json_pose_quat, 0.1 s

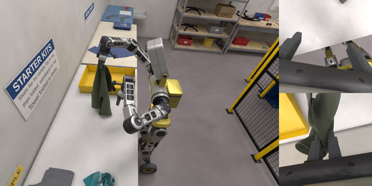R 491 -113 1326, 22 -4 -97, 7 100 -3, 11. L 326 108 1204, 19 -12 -97, -49 -87 1, 91. Base. Camera 314 882 2010, -10 -72 -68, -99 4 11
{"right": {"position": [0.491, -0.113, 1.326], "rotation": [0.111, 0.035, 0.993, -0.018], "gripper": 0.011}, "left": {"position": [0.326, 0.108, 1.204], "rotation": [0.036, 0.961, -0.251, 0.108], "gripper": 0.091}, "base": [0.000, 0.000, 0.000]}

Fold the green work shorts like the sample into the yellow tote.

{"right": {"position": [0.495, -0.115, 1.332], "rotation": [0.129, 0.105, 0.986, -0.004], "gripper": 0.007}, "left": {"position": [0.336, 0.109, 1.200], "rotation": [0.045, 0.952, -0.268, 0.138]}}
